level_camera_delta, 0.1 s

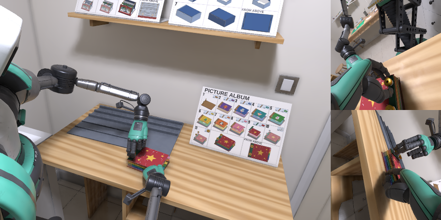R 11 679 673, 27 90 35, -43 -21 87, 0, tips 33 78 94, 29 110 121, 6 40 64, -10 37 59, -22 37 54. L -89 614 794, -1 100 -1, 12 1 99, 29, tips 15 -26 125, 24 -71 125, 6 -70 125, -10 -41 58, -22 -40 53. Base. Camera 679, 3 45 89, 100 -8 0

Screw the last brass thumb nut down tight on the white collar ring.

R500500500500500500500t500500500i500499500m500500500r500500500l500500500 L498500501500444499502t500502500i500501500m500499499r500501506l501501504 B500500500
